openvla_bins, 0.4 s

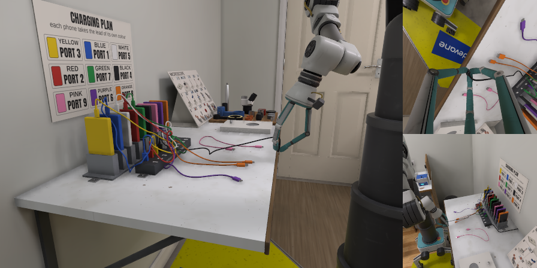R 233 40 804, -31 89 34, -90 -39 19, 1, tips 0 -13 198, 4 2 198, -4 2 199. Base. Camera 286, -2 -97 -25

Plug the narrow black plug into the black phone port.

106 111 130 127 107 120 56 128 131 126 124 126 125 132 126 125 128 128 128
